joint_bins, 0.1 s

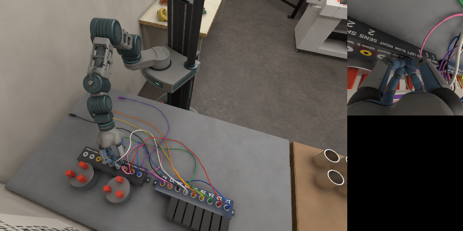R joints 26 -61 39 88 -12 21 -56, 642 317 73, 31 46 -83, -22 89 41, 7, tips 0 -11 158, 12 0 158, 0 15 159, -15 0 159. Torso joints 589. Base. Camera 672 662 806, -42 -36 -83, -67 74 2

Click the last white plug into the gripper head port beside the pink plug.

128 128 127 128 128 129 128 0 128 130 128 126 128 128 128 129 129 126 128 129 128 128 128 128
